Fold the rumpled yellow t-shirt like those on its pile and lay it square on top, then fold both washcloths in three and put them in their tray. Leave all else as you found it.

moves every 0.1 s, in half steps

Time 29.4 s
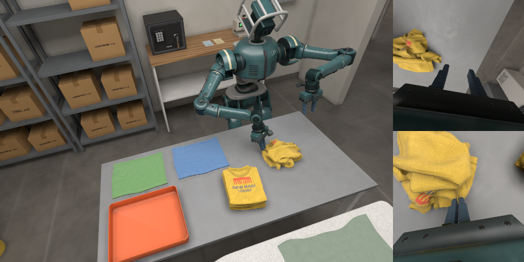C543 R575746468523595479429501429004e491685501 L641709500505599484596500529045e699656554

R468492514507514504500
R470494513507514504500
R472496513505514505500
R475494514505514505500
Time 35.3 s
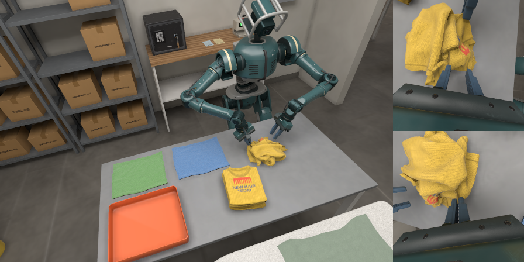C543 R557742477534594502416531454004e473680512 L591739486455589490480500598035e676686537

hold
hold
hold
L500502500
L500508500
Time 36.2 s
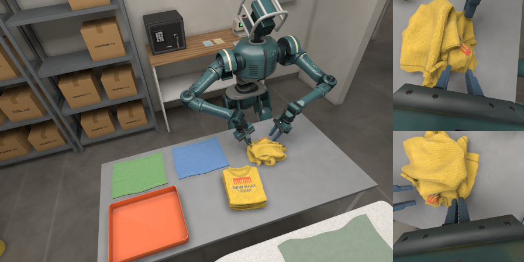C543 R557742477534594501417531454004e473680512 L591742486454588490478500598035e675688538

L500510502
L500510502
L500510502
L499512502
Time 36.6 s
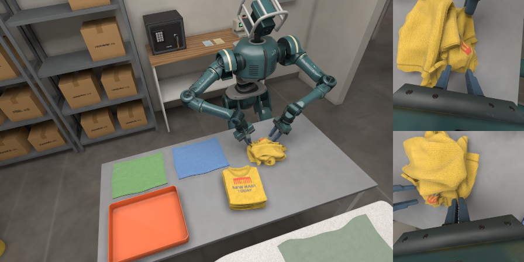C543 R557742477534594501417531454004e473680512 L591744486454588490478500598035e675689538

L497512503
L497512503
L496510501
L493508497
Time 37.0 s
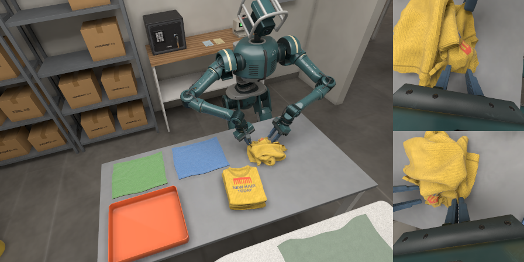C543 R557742477534594501417531454004e473680512 L590747486454588490479500598035e674690538

L493506497
L493506497
L491506498
L491506498
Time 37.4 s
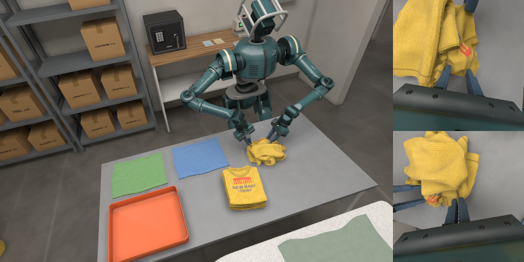C543 R557742477534594501417531454004e473680512 L588748486454588490479500598035e673691538

L491506498
L491508498
L493510497
L495510497
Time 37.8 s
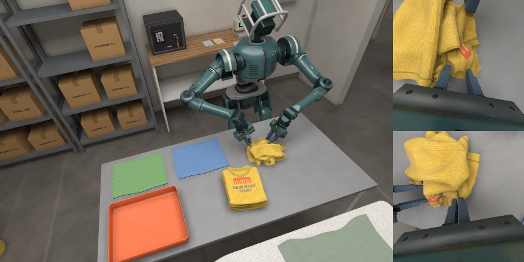C543 R557742477534594501417531454004e473680512 L587750485454588490479499598035e671692537

L495510497
L496510499
L498512499
L498512499
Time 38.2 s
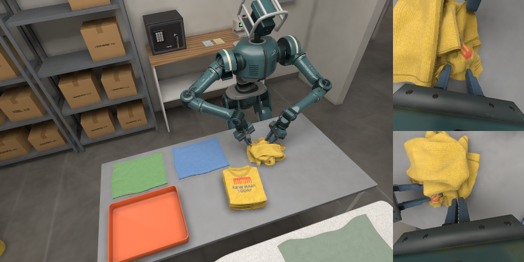C543 R557742477534594501417531454004e473680512 L586752485454588490479500598035e669693537

L498514500
L502500501
hold
L500502500
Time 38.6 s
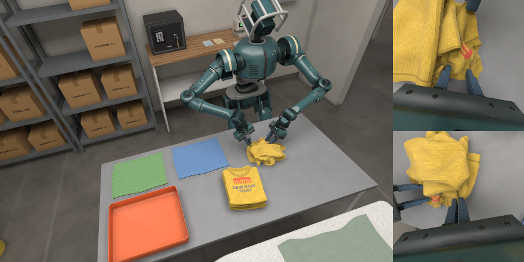C543 R557742477534594501417531454004e473680512 L586752485454588490479500598035e670693537

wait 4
L498504500
hold
hold
L500506500500500500500
hold
hold
L498506500
hold
hold
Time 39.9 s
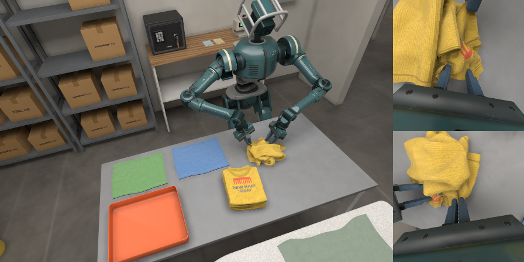C543 R557742477534594501417531454004e473680512 L585752485454588489478501598035e669693537

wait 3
L500506502502500500490
L500506502502500500490
L499506502502500500490
L499506502502500500490
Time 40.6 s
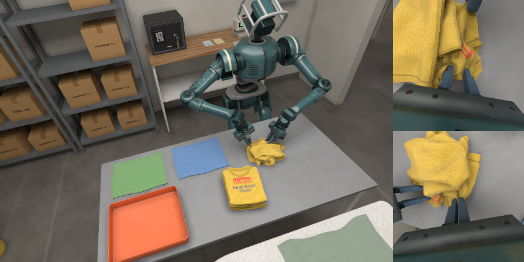C543 R557742477534594501417531454004e473680512 L585752485454588489478500598021e669693537

L499506502502500500490
L500506502502500500492
L500508502502500500492
hold
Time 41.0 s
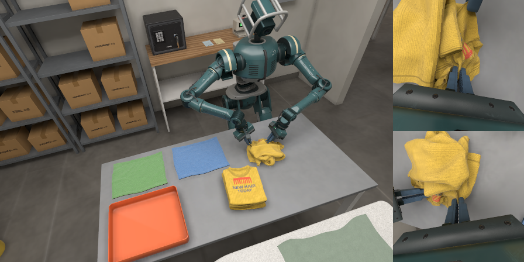C543 R557742477534594501417531454004e473680512 L585752485454588489478500598007e669693537

hold
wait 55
R500498500 L501504504501498498500
R500496500 L503500505501496498500
R502496500 L505498505503494497500
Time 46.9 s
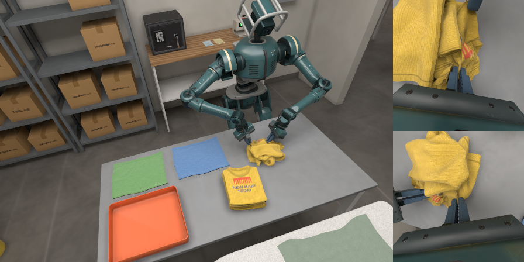C543 R557742477534594501417531454004e473680512 L586752485455588489476500597006e670693537

R502496500499502502500 L507494503503492497500
R502494500 L507490503503492497500
R502494501 L507490503504490499500
R502492501498500500500 L507488503504490499500
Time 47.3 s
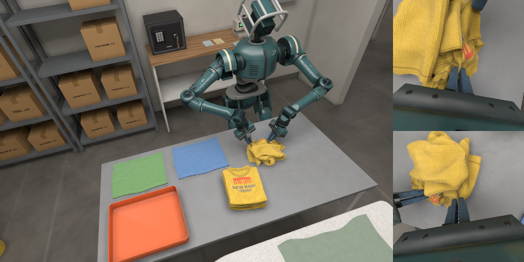C543 R557741477533594500416530455004e473680512 L587750486457589488470498595006e671692537

R502490501 L509486504503490497500
R502490501499502502500 L509484502503488495500
R504488499499502502500 L510484500503488497500
R504488499499502502500 L510482500503488497500
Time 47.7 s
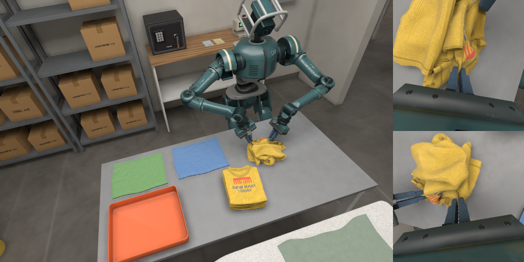C543 R558738477532595498415528455004e473679511 L590746486460591487461496592006e672690537

R506486501499502502500 L511480502503488497500
R509482502 L511478504505486497500
R509480502499502502500 L515476503505486495500
R509480502497502503500 L515474503505486495500
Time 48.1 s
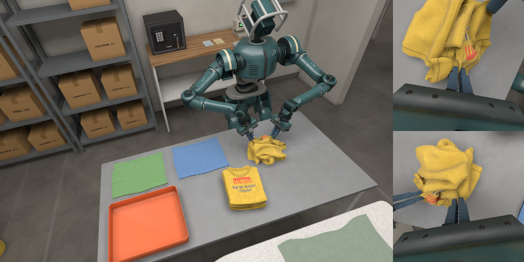C543 R560734477530595497414526456004e475678510 L592742487464592486452495588006e674687536

R511480502 L515472505505484497500
R511478502499500502500 L515472503505484497500
R510476500499502502500 L515472503505484495500
R510476500496504501500 L516468500503480497500
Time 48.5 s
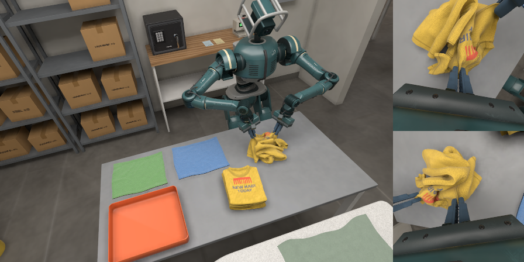C543 R562729478529596495413524456004e476677508 L595735487469594486442493581006e676683536

R512474499496506501500 L516464500502474500500
R513470501496506501500 L519460502502472500500
R515466501494504499500 L521458501502470500500
R518464498494504499500 L523456501502470501500
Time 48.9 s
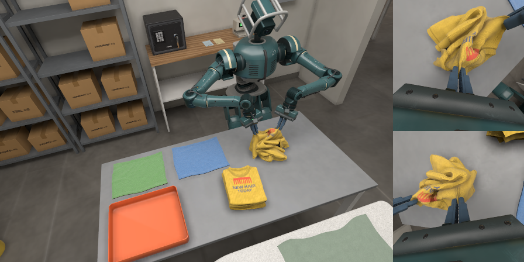C543 R565722478528595489411522459004e478676507 L600725488473594480424492564006e679679537

R522462499494506501500 L525456502502470501500
R526458498496506501500 L527452500502470500500
R526456496496506499500 L526450498500470500500
R524456497494506499500 L527448500500470500500
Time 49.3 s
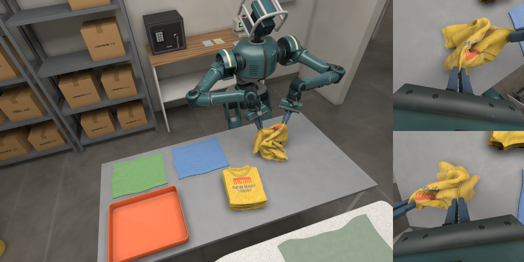C543 R571712477528595484409520463004e483674502 L606715488478594475411491545006e683674538

R524456497494506501500 L527448500502470500500
R526454496496506501500 L528448498502470500500
R526452496496506499500 L526448498502472501500
R524454497494504499500 L525450500502472501500
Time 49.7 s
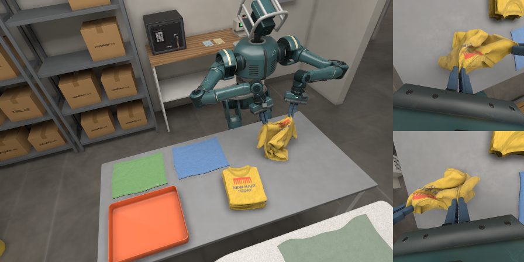C543 R576702476527594479408518466004e489670498 L612703487483594472403490524006e685668539

R524454497494504501500 L525450500502472500500
R522454497494504501500 L525450500500474500500
R520454497494504499500 L524450498498478499500
R518454500494502499500 L522452499496484499500
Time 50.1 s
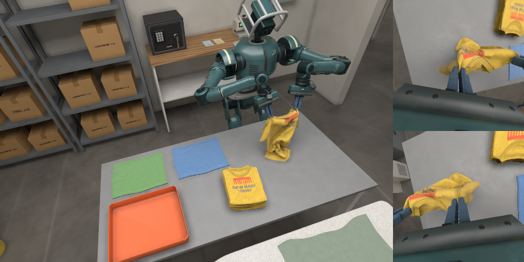C543 R581692476526593474407517468004e495666494 L617692487489594468401490505006e686662540

R516454500494502499500 L520454499492488500500
R516456500491502498500 L521454501491490498500
R516458498491500498500 L519452502493490497500
R518460498494500499500 L516454498494490499500
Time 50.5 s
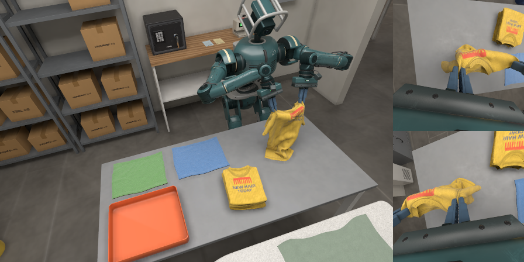C543 R585682476526591469407516467004e500661492 L622681488493592462400491498006e688657542

R518460498494502499500 L516458498492492500500
R518458500494500499500 L516460498492492500500
R516460500493500497500 L516462498493492497500
R512462499493502497500 L516464498495492497500
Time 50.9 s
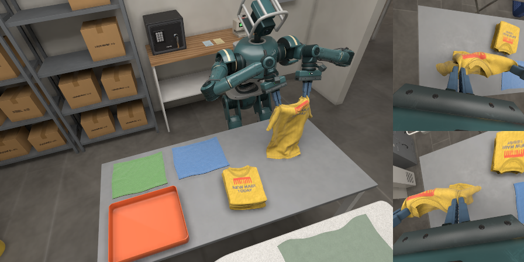C543 R588674475527590465407515467004e505656491 L625673487495590457401492493006e689652543

R510464498494502499500 L514464499494492499500
R510466498494500499500 L512466497494492499500
R508466500494500499500 L512468497496494499500
R506466501496500499500e509470502 L510470500496494499500
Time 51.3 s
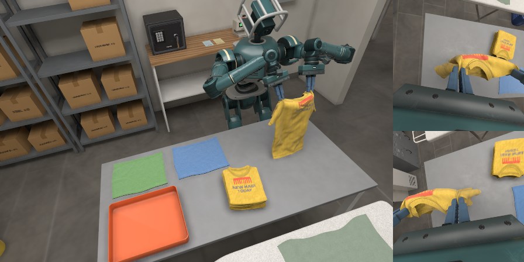C543 R590666475527588460407514467004e508651490 L628666487499588453401492487006e689648544

R506468501496500499500e501468504 L510472500494494499500
R508470500496500499500e503466505 L508472498496494499500
R508474500496500501500e505468505 L506474499496494499500
R506478499496500501500 L506478499
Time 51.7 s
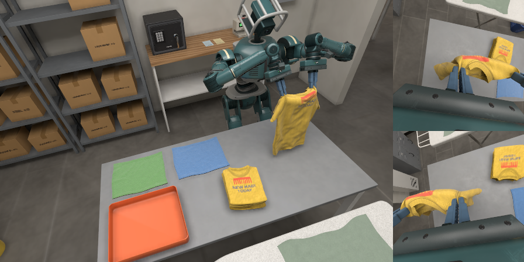C543 R592659475527586457407513467004e509644491 L630659487502586450402492483006e689645544

R504482499498500499500 L506482499498496500500
R502490500 L504490499498498500500
hold
hold
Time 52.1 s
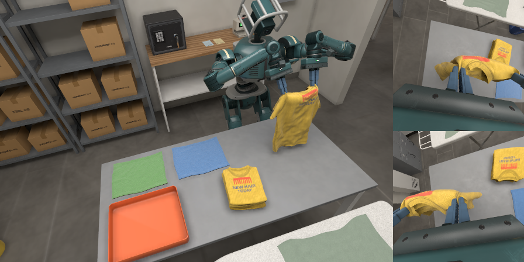C543 R592657475528586457407514467004e510643491 L631657487502586449402491482006e689644545

hold
hold
hold
hold
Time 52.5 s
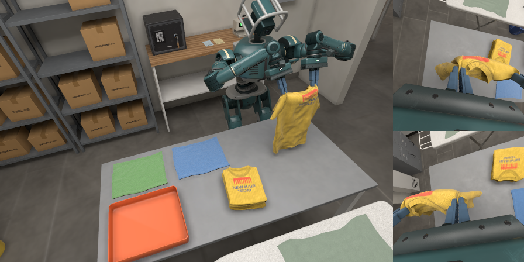C543 R592657475528586457407514467004e510643491 L631657487502586449402491482006e689644545

R500498500 L500498500e501490504
R500488500e502488500 L500488500e501482504
R500474500e502472500 L500472500e500472500
R500460500e500458500 L500460500e500460498
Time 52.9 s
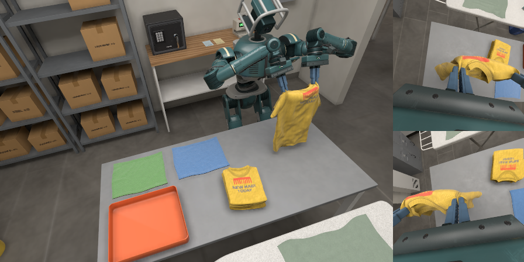C543 R592654475528586457407513467004e510640491 L631654486502586449402492482006e690640545

R500450500e502452500 L500450500e498452500
R500446500e504450501 L500446500e498450499
R500448500e502452501 L498448500e498452499
R500454500e502456500 L498454500e498456500
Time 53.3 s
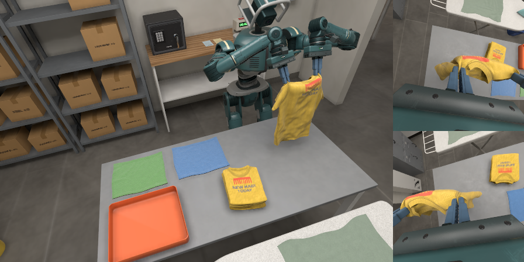C543 R592641475528586457407513467004e510629492 L630641486502586449402491482006e689629545

R500460500e500460500 L500460500e500460500
R500462500e500460500 L500464500e500462500
R500464500e500462500 L500466500e502462500
R500472500e498466499 L500472502e504466501
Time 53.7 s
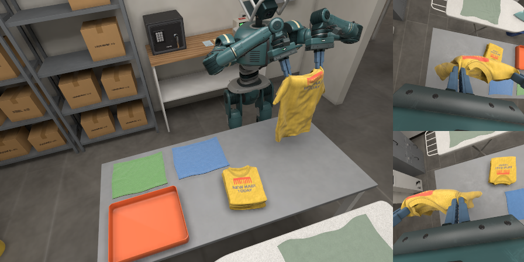C543 R593633475528586457407514467004e510620491 L630633487502586449402492482006e689621545

R500486500e498480499 L500486500e502480501
hold
L502500500
hold
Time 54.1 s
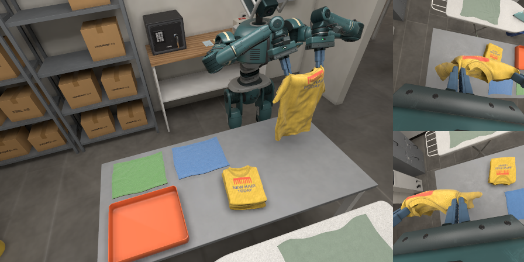C543 R592632475528586457407514467004e510618491 L631632486502586449402491482006e690618545

hold
hold
hold
hold
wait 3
